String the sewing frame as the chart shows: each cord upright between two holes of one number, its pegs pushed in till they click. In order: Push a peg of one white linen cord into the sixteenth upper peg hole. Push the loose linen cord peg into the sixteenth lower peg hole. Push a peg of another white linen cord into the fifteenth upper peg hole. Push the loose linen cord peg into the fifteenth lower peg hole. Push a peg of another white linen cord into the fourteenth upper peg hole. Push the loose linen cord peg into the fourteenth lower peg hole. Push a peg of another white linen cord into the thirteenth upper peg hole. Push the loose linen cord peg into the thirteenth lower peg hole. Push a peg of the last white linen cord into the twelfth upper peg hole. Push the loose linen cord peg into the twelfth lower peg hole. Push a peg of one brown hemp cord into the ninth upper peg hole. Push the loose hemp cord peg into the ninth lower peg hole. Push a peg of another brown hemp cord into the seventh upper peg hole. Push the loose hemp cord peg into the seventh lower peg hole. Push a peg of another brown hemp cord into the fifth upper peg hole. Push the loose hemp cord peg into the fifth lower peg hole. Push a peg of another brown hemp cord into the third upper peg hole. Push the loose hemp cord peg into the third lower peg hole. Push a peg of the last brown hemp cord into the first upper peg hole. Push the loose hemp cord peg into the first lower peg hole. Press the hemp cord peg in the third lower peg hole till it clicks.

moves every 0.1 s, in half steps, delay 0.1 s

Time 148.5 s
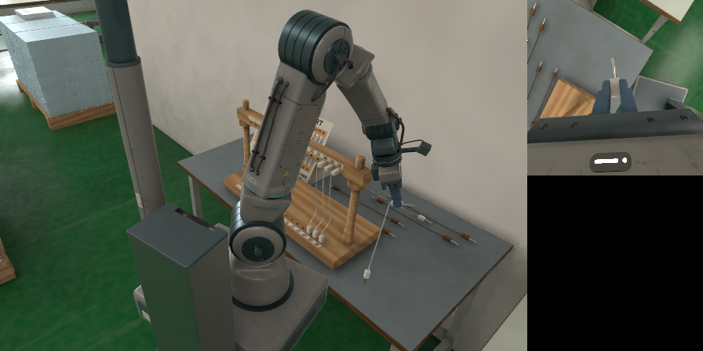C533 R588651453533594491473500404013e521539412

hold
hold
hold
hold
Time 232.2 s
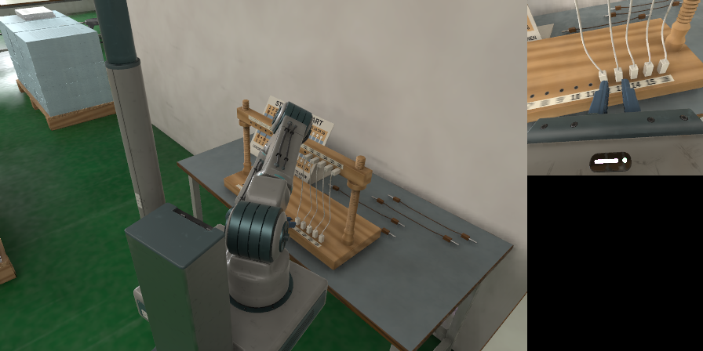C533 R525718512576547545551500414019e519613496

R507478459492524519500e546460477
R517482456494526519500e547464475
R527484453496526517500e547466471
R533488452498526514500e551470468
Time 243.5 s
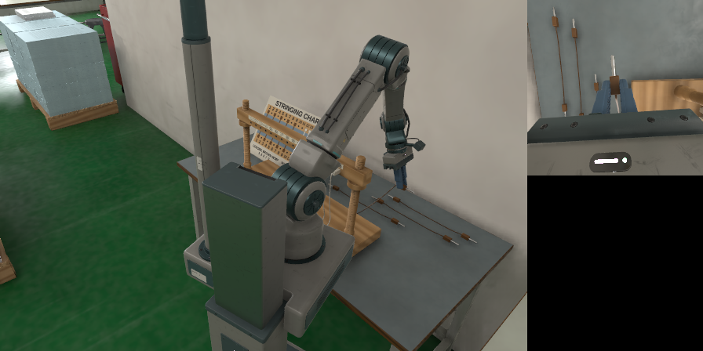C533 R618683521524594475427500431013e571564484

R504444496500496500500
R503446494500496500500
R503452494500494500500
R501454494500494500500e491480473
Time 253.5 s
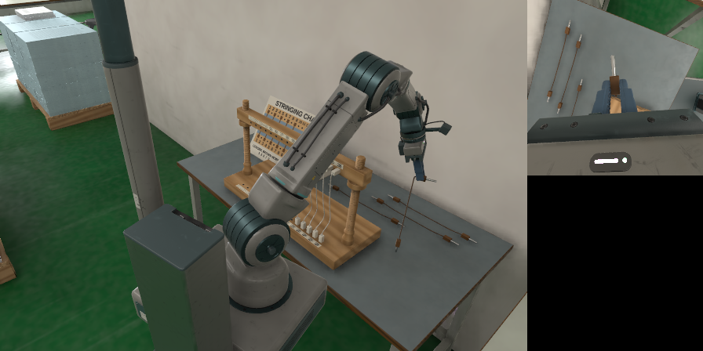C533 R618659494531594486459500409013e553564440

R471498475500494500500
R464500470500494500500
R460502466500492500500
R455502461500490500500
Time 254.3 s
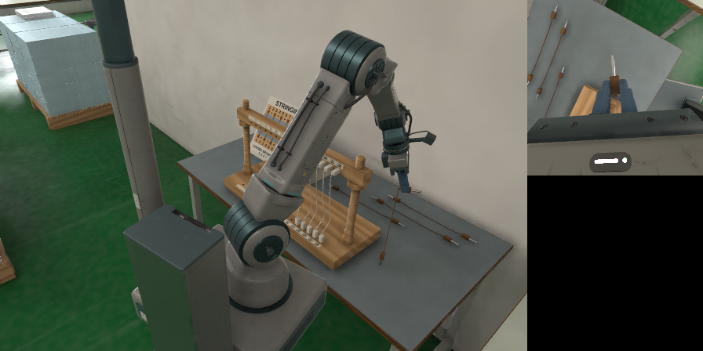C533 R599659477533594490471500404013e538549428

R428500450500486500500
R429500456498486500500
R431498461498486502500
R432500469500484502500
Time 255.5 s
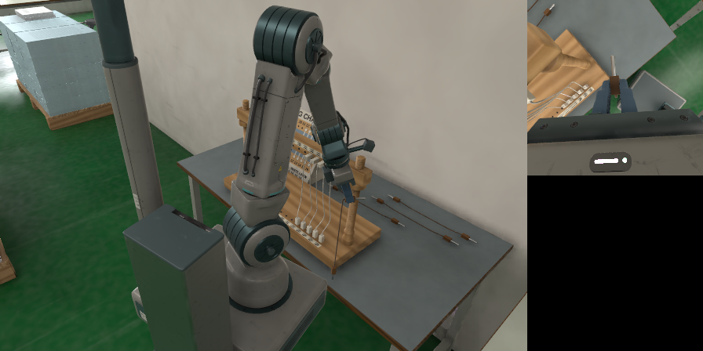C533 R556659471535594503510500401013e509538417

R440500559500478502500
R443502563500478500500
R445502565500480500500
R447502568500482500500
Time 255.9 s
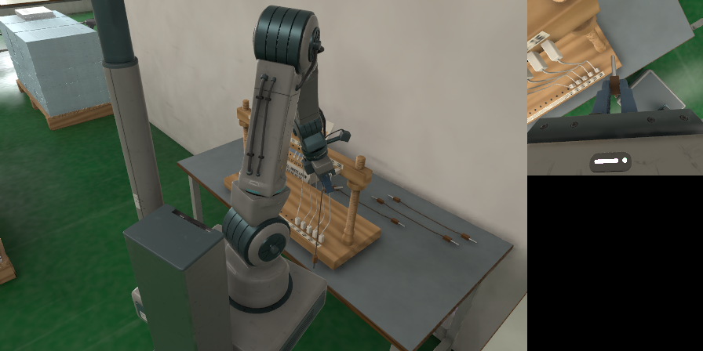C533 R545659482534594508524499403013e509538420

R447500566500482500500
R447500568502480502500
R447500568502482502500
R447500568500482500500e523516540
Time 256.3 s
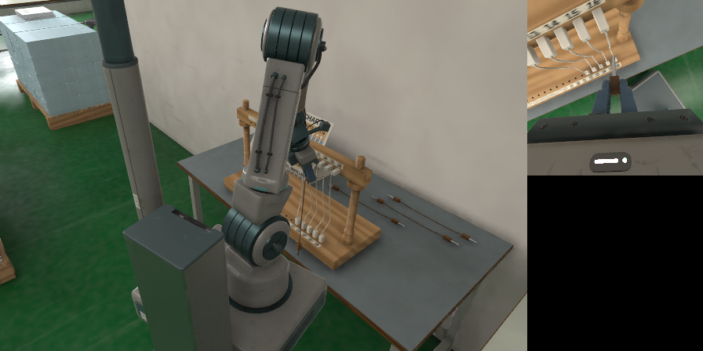C533 R532659498532594513538500408013e513541429

R447500566500482500500
R449500566500484500500
R451502566500484500500
R453502566500484500500
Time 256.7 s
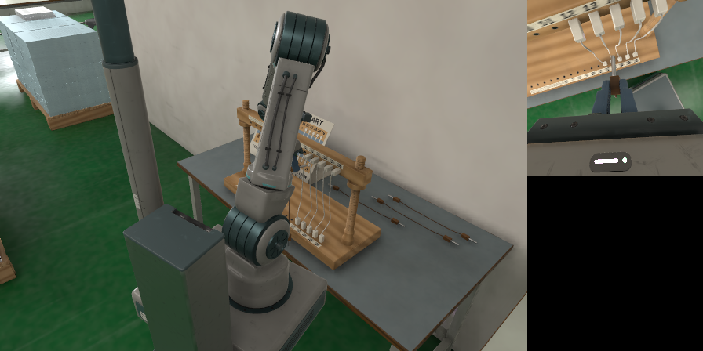C533 R522659510530594516548499412013e516544436

R455502561502484500500
R460500555502486500500
R468500552500488500500
R475500547500490502500
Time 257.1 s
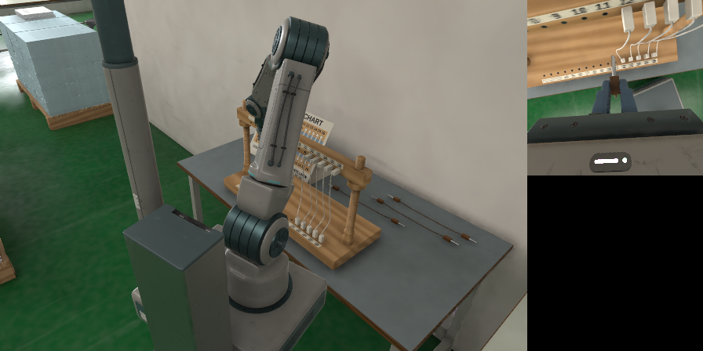C533 R513660523529594519557499418013e518548445

R483502542500492502500
R488502538502492500500
R494502535502494500500
R499502528500496500500
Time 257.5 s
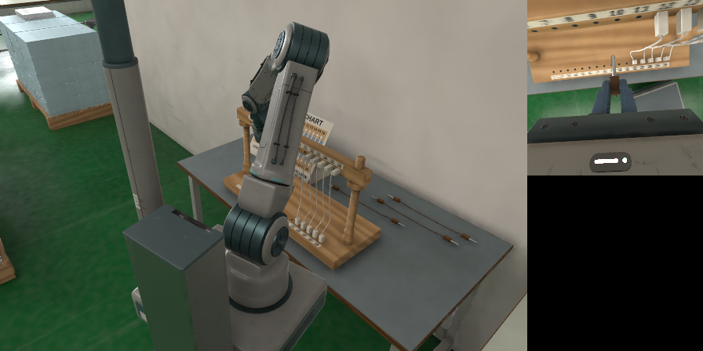C533 R510660532527594521562500422013e519553453

R504502522500496500500
R506500517
R508500515
R510500513
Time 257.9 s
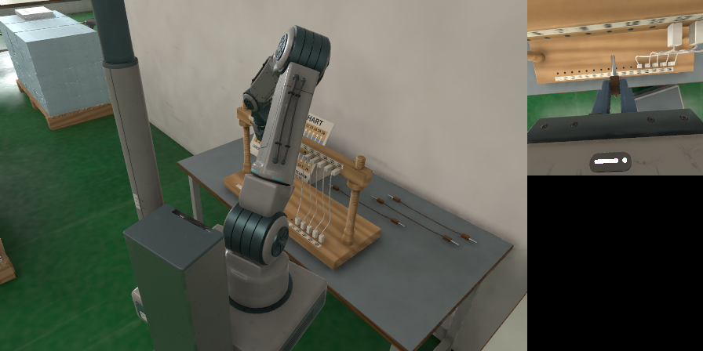C533 R511660537526594522564500423013e520555456

R511500509
R509498507
R507498505
R504500504
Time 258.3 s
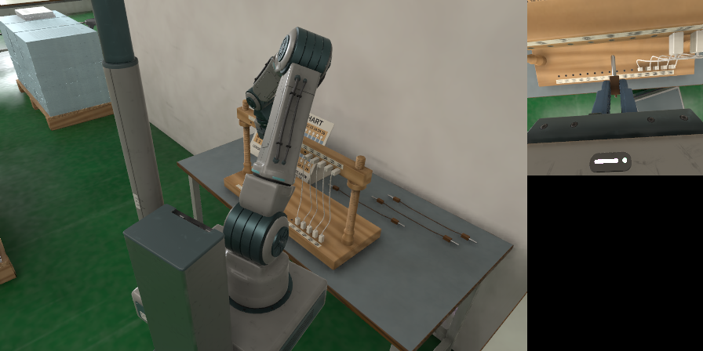C533 R512660538526594522564500423013e521556456

hold
hold
R500500500
hold
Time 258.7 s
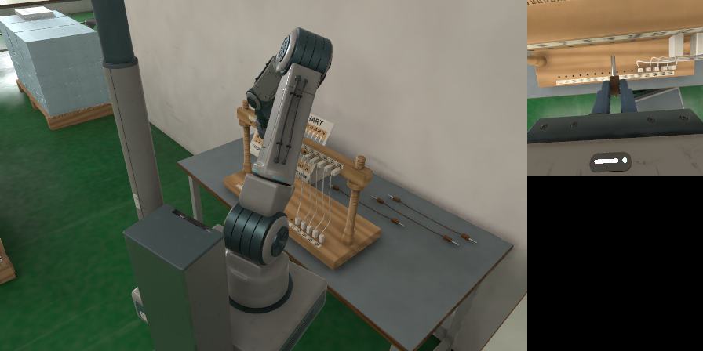C533 R513660539526594522564500423013e521556457

hold
hold
hold
hold
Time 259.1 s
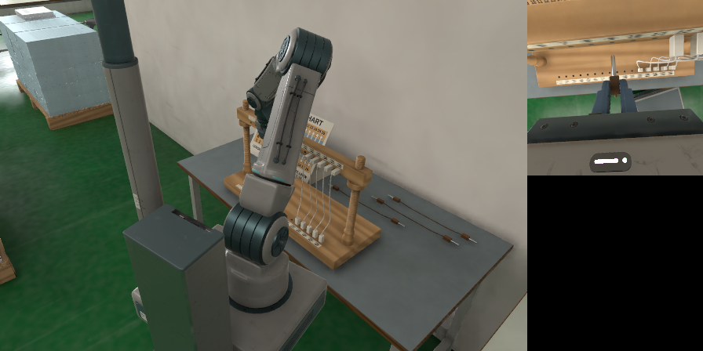C533 R513660539526594522564500423013e521556457

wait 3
R504500500
R506500501
R508502503
R507502505
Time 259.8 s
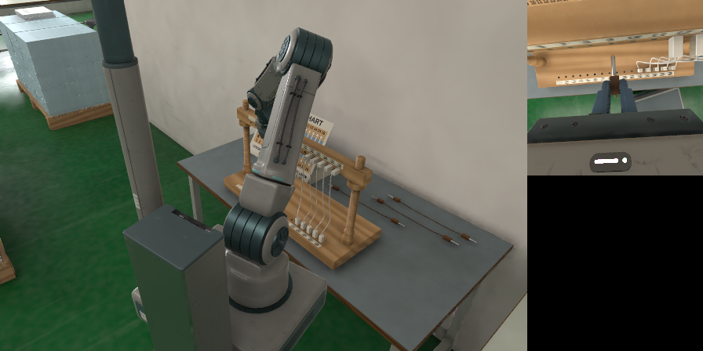C533 R514660539526594522564500423013e522556457

R507500507
R507498505
R507498505
R506500503
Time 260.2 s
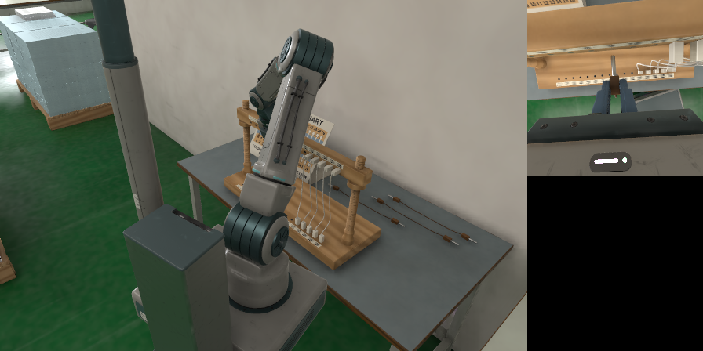C533 R515661540526594522564500423013e522557457

R506500503
R507500505
R505498506
R504500504
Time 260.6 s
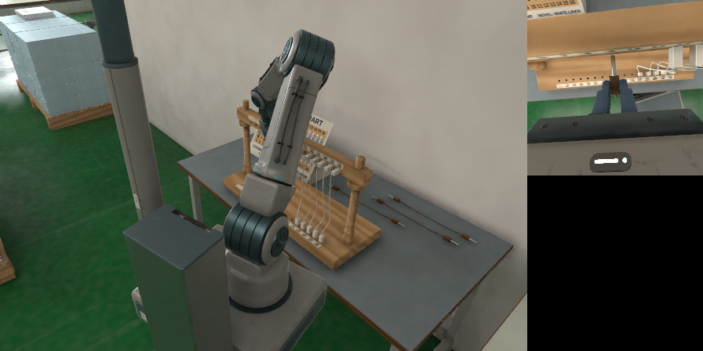C533 R516661541526594522564500423013e523557458

R506500503
R507500505
R509500507
R511500509
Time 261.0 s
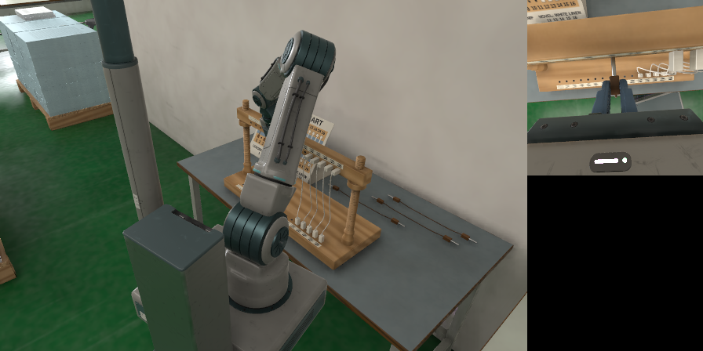C533 R517660542526594522564500423013e523558458

R511500507
R509500507
R509502509
R511502509
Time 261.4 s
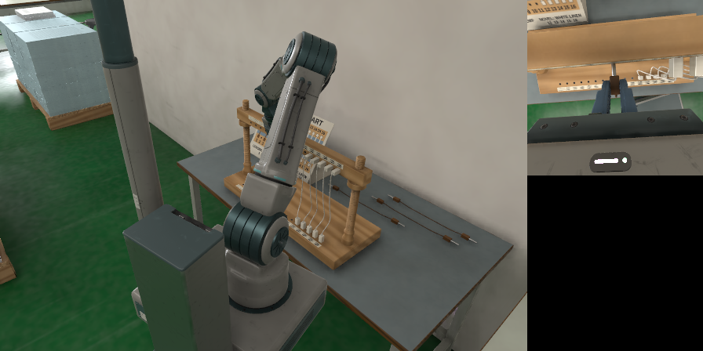C533 R519660543526594522564500423013e524559459

R511502509500498500500
R509502509
R511502509
R511502511
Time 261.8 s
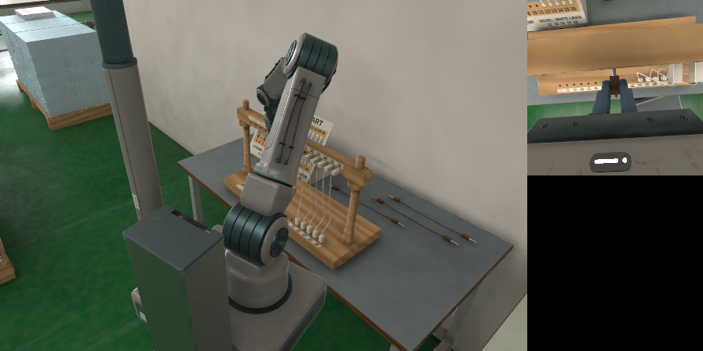C533 R520660545526594521564500423013e525560460

R511502511
R513502511
R511502509
hold
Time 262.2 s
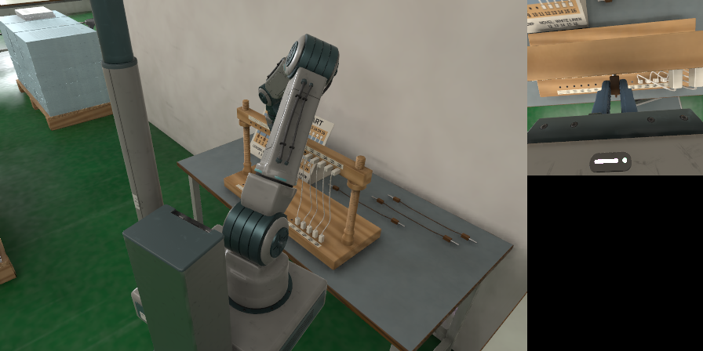C533 R522660546526594522564500423013e526560460

R502502502
R500502500
R498502498
R496502496
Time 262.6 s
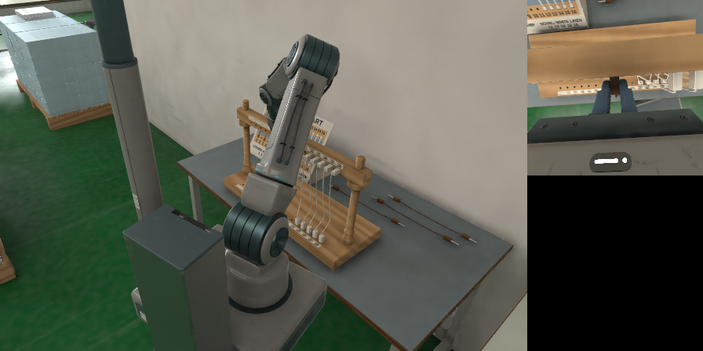C533 R522660546526594522564500423013e526560460

hold
R500502498
hold
hold
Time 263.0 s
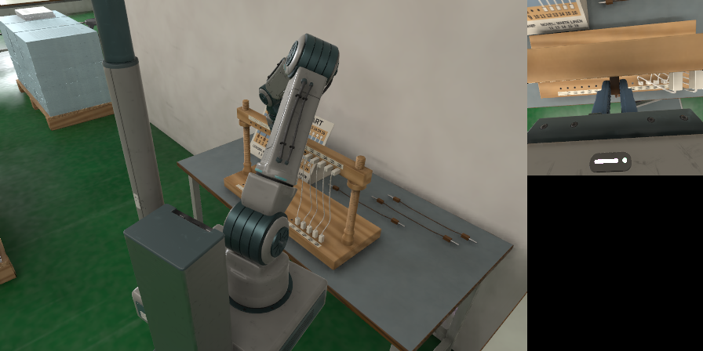C533 R522660546527594522564500423013e526560460

R500500498500500500514
R498498498500500500507
R496498496
R494496497
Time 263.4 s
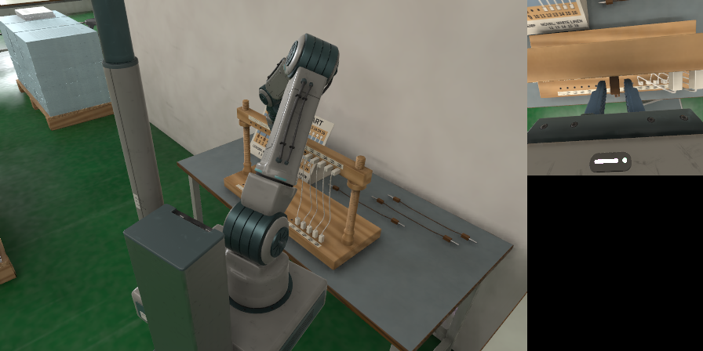C533 R522660546527594523564500423020e525560459

R491492493
R484490486
R475494479502500498500
R467502474504500496500
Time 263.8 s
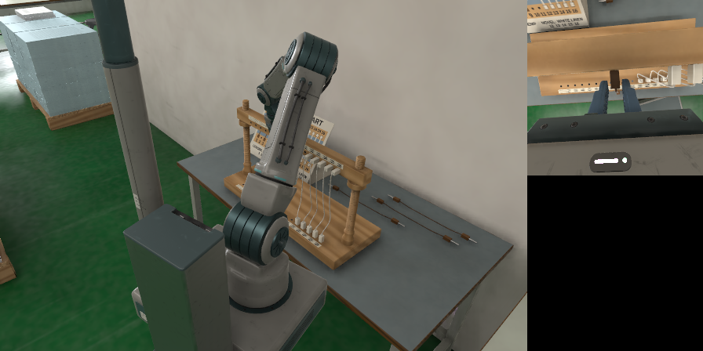C533 R519659544527594523564500424020e523557458

R460516468504500496500
R458528468505500493500
R465542472505500491500e475500511
R471552477507500491500
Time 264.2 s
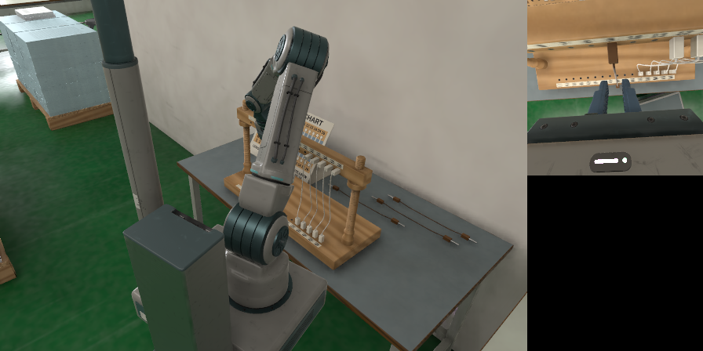C533 R512662538530592525564500423020e518555457

R478562482507500491500
R480566486507500491500
R485568490509500489500
R489570489509500489500
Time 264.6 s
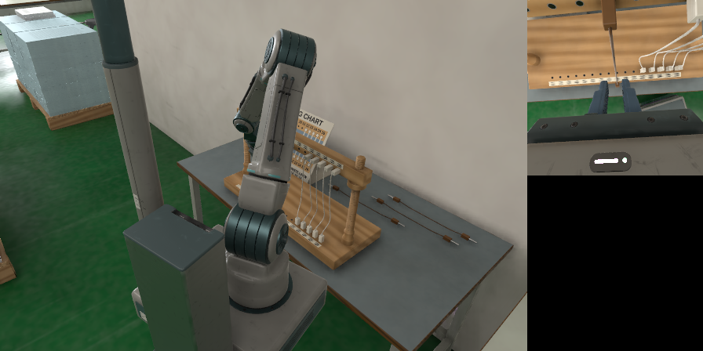C533 R507676534537588531564500423020e511560465

R489570489511500489500
R491570489511500487500
R493570493511500487500e478554555
R495570494513500487500
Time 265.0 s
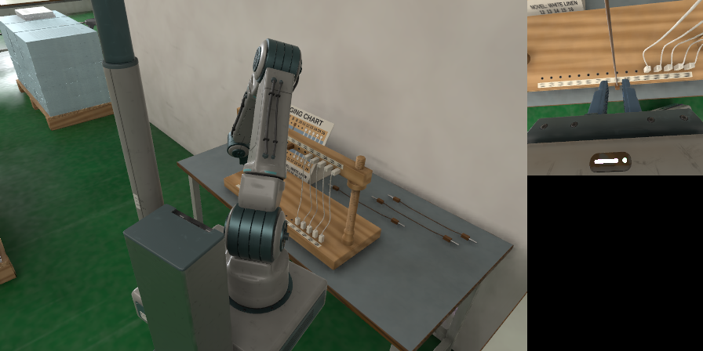C533 R505691532545582537564499424020e505569476

R499570494514500484500
R497570494514500484500
R496568496514500482500
R494564497514500482500
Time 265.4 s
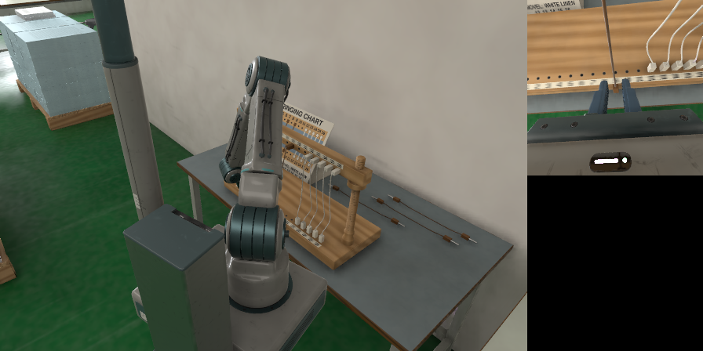C533 R504704531552574543564500423020e501580484

R493560495516500480500
R495556492516500480500
R495552494516500480500
R498544496514500484500
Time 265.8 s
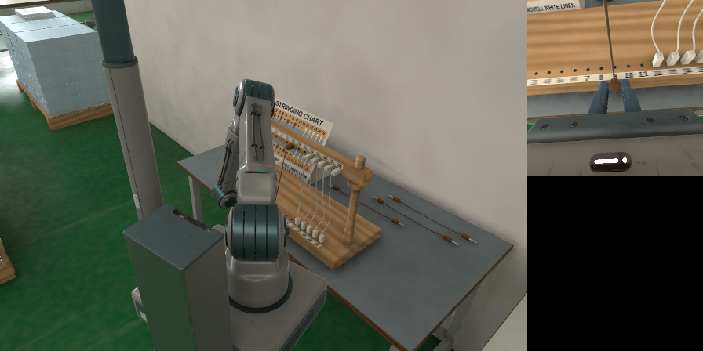C533 R503718530562559552564500423020e489601495

R498532498511500489500
R500518498505500493500
R500508498502500496500
hold
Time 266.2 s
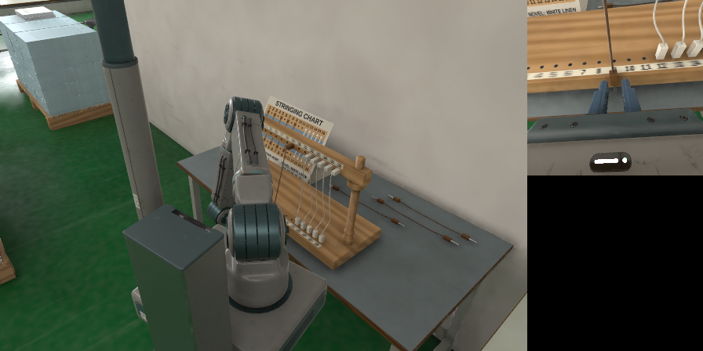C533 R503724529566551555564500423020e485609496

hold
R500500500
R500500500500500500504
R500502502
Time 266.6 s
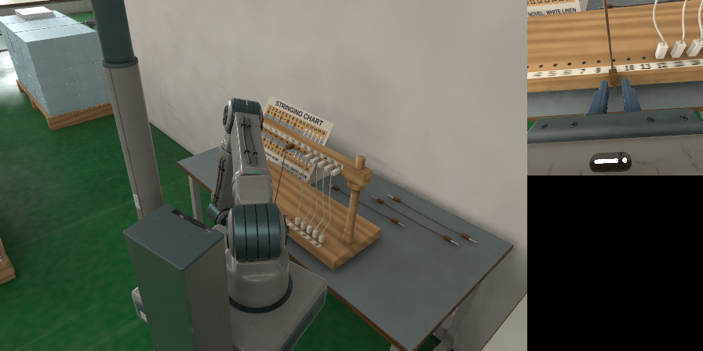C533 R503724529567550555564499423021e485609496

R505502506
R507504509
R511506511
R513510513e515512504
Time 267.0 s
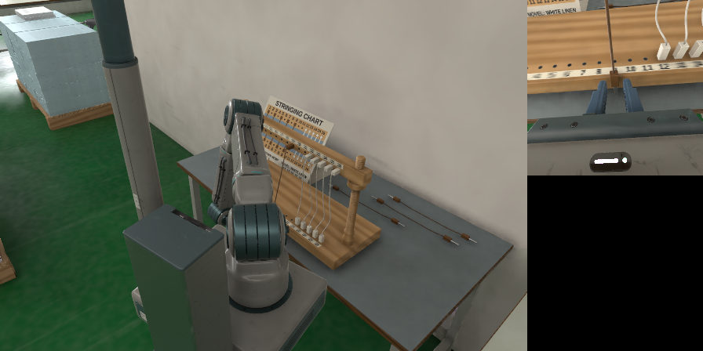C533 R503725531567550555564499423024e485610497

R516512514502500502500
R516512514
R513510513
R507508509
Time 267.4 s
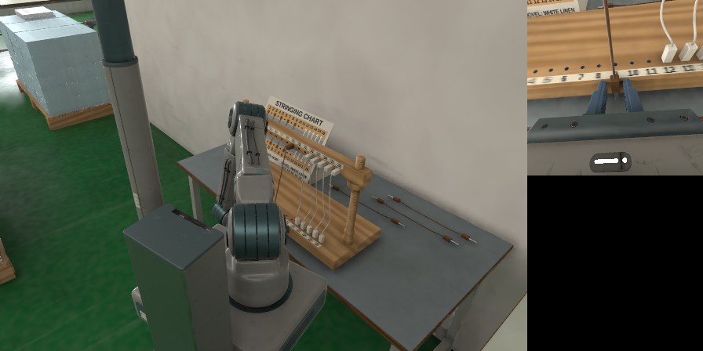C533 R507728534566550556564501423024e488612497

R505504506
hold
hold
hold
R502500500500500500476
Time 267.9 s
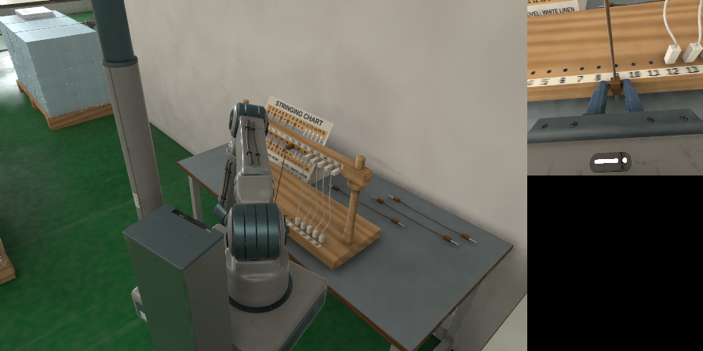C533 R507728535566550556564501423024e489613498

hold
hold
R502500500
R502494500502500498500
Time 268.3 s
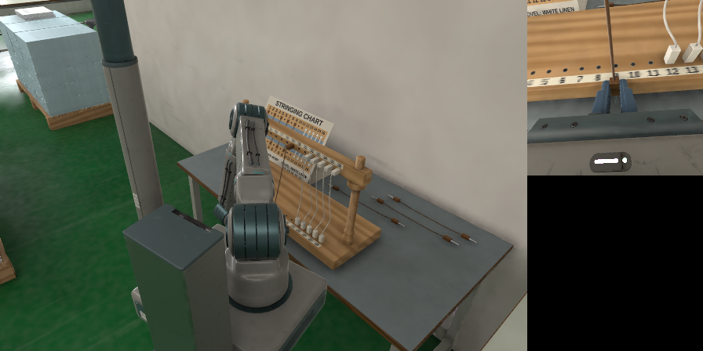C533 R508728535566550556564501423013e489613498

R502488500504500496500
R502478500505502493500
R502470500507502491500
R502462502509500489500
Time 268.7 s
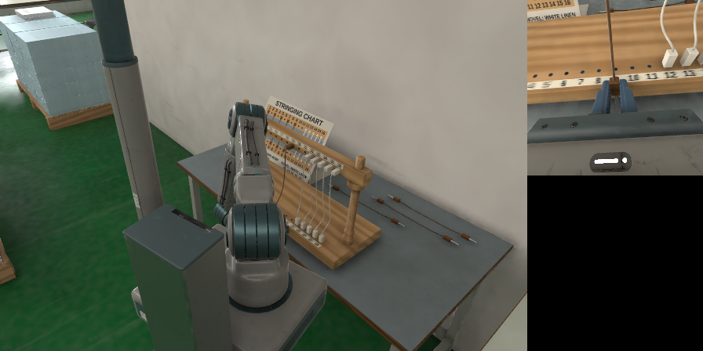C533 R508725535568546557564500423013e487612497

R502460502509500489500
R506462503507500489500
R509470507505500491500
R515480510503500494500
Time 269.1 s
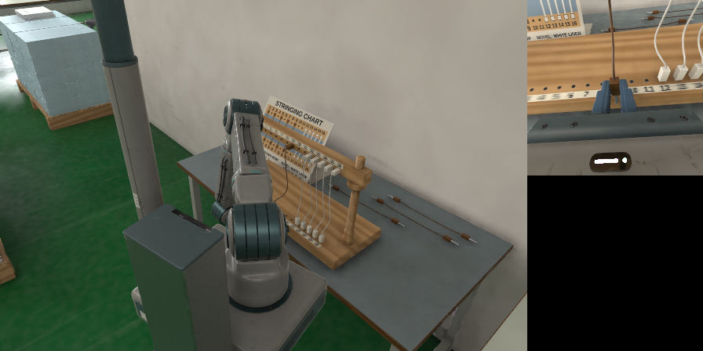C533 R509717535571538559564500423013e484609496

R520488514
R522492518
R522494518502500500500
R520496516
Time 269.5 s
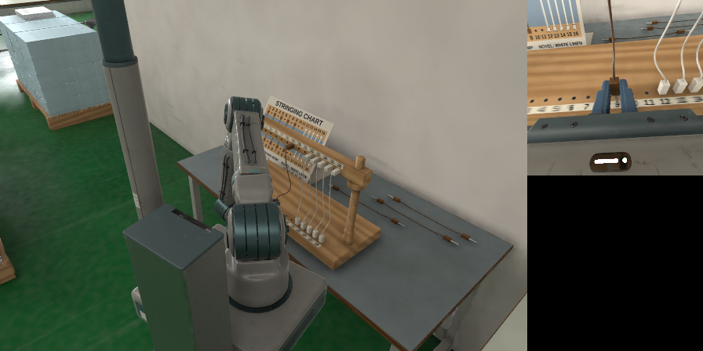C533 R512715538572536559564499423013e486608496

R518496514
R513496511e516498500
R509498507
hold
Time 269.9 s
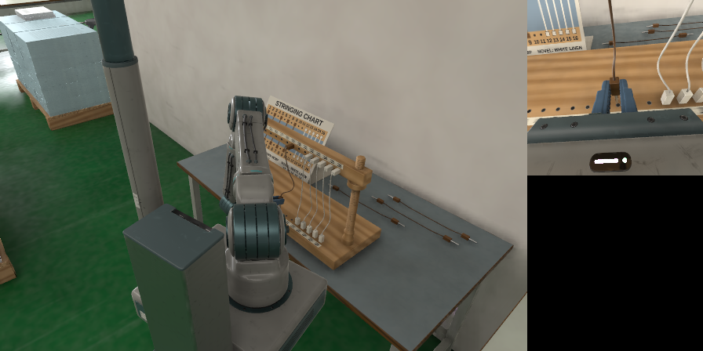C533 R516714541572535560564500423013e488607496

hold
hold
R500502498
R500506498502500498500
R500510498
